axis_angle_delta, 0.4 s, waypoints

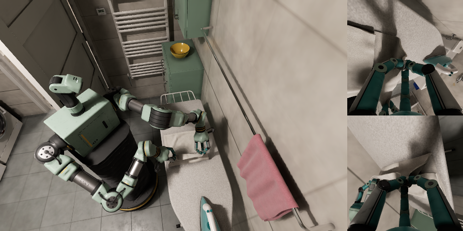R 453 184 987, 39 43 -81, -91 28 -29, 5, tips 0 -4 147, 9 10 146, -13 6 145. L 581 320 993, 39 -33 -86, 92 15 36, 5, tips 0 7 147, 10 -5 146, -11 -6 144. Camera 746 -144 2005, -38 47 -80, 81 58 -4

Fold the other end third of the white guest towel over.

right position: -1.9 2.3 0.5; rotation: -0.04 -0.67 0.74 19.9; gripper: 2.5; thumb: 0.0 2.6 -1.8; index: -2.9 -2.2 -2.5; middle: 2.7 -1.3 -2.0
left position: -2.1 2.3 0.6; rotation: -0.63 -0.77 0.12 7.5; gripper: 2.6; thumb: 0.0 -2.6 -1.9; index: -3.3 1.9 -2.7; middle: 2.6 1.5 -2.1
